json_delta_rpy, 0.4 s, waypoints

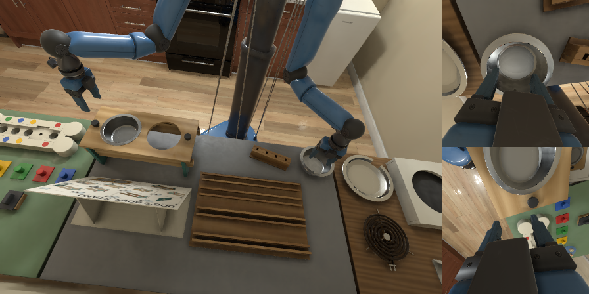R 576 -430 229, 6 0 -100, 97 22 6, 64. L 270 481 72, 0 0 -100, 1 -100 0, 68. Base. Camera 867 209 833, -49 -16 -86, -44 90 8

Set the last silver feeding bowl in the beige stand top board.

{"right": {"position": {"x": -0.1, "y": 0.0, "z": 0.2}, "rotation": {"roll": 0.3, "pitch": 0.4, "yaw": 0.0}}, "left": {"position": {"x": 2.7, "y": -0.9, "z": -48.0}, "rotation": {"roll": -0.1, "pitch": -0.1, "yaw": -0.9}}, "base": {"forward": -0.2, "left": -0.5, "turn_left": 0.0}}
